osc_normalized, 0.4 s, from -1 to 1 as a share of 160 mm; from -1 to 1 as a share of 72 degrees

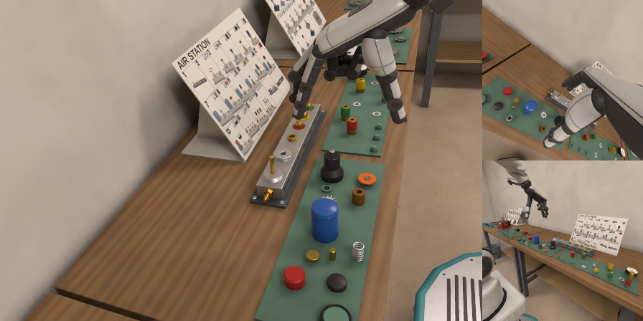R 497 197 249, 0 0 -100, 100 0 0, 136, tips 21 -16 175, 34 148 177, 9 149 178, -14 57 94, -30 55 85. Base. Camera 396 801 598, 38 -72 -58, -92 -37 -13

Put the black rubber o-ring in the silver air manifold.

[0.002, 0.003, -0.212, 0.000, 0.000, 0.000, -1.00, 0.000, 0.000, 0.000, 0.000, 0.000, 0.000, 0.000, 0.000, 0.000, 0.000, 0.000, 0.000, 0.000, 0.000, 0.000, 0.000, 0.000, 0.000]
